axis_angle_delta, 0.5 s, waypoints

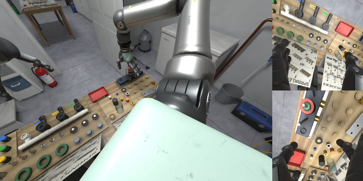R 447 -493 159, 1 0 -100, -99 -12 -1, 93, tips 0 -58 146, 23 99 132, 0 53 147, -23 100 132. L 556 -67 363, 0 0 -100, 0 -100 0, 126, tips 0 76 145, 23 -74 147, 0 -74 147, -23 -74 147. Camera 95 -67 621, 33 -52 -79, -84 -54 0

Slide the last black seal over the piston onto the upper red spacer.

right position: -0.8 5.5 -4.9; rotation: 0.02 0.07 1.00 6.1; gripper: 6.2; thumb: 0.0 1.3 0.0; index: 0.0 0.4 -0.4; middle: 0.0 -2.0 0.0; ring: 0.0 0.4 -0.3
left position: 0.0 0.0 0.0; rotation: -0.82 -0.56 -0.11 0.1
